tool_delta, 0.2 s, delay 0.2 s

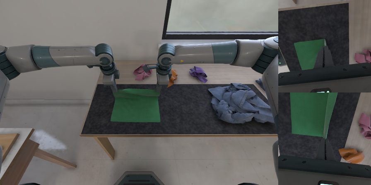R 113 512 466, 0 99 15, 0 -15 99, 2. L -145 512 465, 0 99 15, 0 -15 99, 2. Base. Head 0 49. Camera 631, 0 76 66, 100 0 0

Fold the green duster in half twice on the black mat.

R501433498493500500499 L504433499493500500498 B500500500
